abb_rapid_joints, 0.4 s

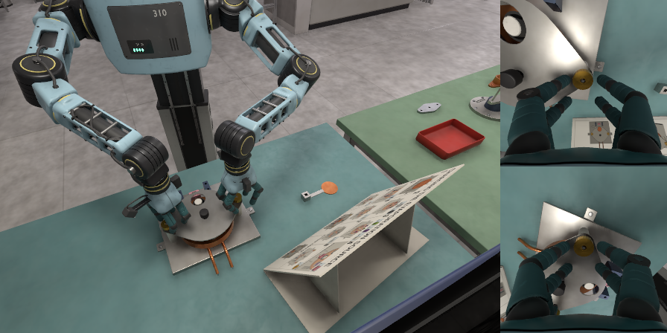R joints 84 0 -106 55 94 -73 -165, 533 19 948, 0 0 -100, -76 -66 0, 37, tips 19 -27 131, 19 26 131, -19 26 131, -19 -26 131. L joints 53 40 -62 91 -117 93 160, 498 200 947, -1 0 -100, -44 90 0, 36, tips 19 26 131, 19 -26 131, -19 -26 131, -19 26 131. Torso joints 805. Base. Camera 955 197 1555, -69 5 -72, 11 99 -3
T_ROB_R: MoveAbsJ [83.9,-0.2,-106.4,55.4,94.1,-72.7,-165.0], vmax, fine, tool0;
T_ROB_R: g_MoveTo 36.6;
T_ROB_R: Set_thumb [18.8,-26.6,131.5];
T_ROB_R: Set_index [18.6,26.3,131.0];
T_ROB_R: Set_middle [-18.6,25.7,130.8];
T_ROB_R: Set_ring [-18.6,-25.6,130.8];
T_ROB_L: MoveAbsJ [53.4,39.7,-62.3,90.9,-116.8,92.9,160.0], vmax, fine, tool0;
T_ROB_L: g_MoveTo 35.9;
T_ROB_L: Set_thumb [19.0,26.0,131.4];
T_ROB_L: Set_index [18.6,-26.1,131.0];
T_ROB_L: Set_middle [-18.6,-26.1,130.9];
T_ROB_L: Set_ring [-18.6,25.8,131.3];
Set_torso [804.9];
Set_base [0.0,0.0,0.0];

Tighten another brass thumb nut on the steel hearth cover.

T_ROB_R: MoveAbsJ [83.8,-0.5,-106.3,55.1,94.1,-72.9,-164.3], vmax, fine, tool0;
T_ROB_R: g_MoveTo 26.1;
T_ROB_R: Set_thumb [18.8,-21.1,130.4];
T_ROB_R: Set_index [18.6,21.7,130.5];
T_ROB_R: Set_middle [-18.6,21.7,130.3];
T_ROB_R: Set_ring [-18.6,-21.6,130.3];
T_ROB_L: MoveAbsJ [53.5,39.8,-62.5,91.6,-117.2,92.7,159.6], vmax, fine, tool0;
T_ROB_L: g_MoveTo 25.4;
T_ROB_L: Set_thumb [19.0,20.5,130.9];
T_ROB_L: Set_index [18.6,-21.6,130.5];
T_ROB_L: Set_middle [-18.6,-21.6,130.4];
T_ROB_L: Set_ring [-18.6,20.8,130.8];
Set_base [0.0,0.2,0.0];
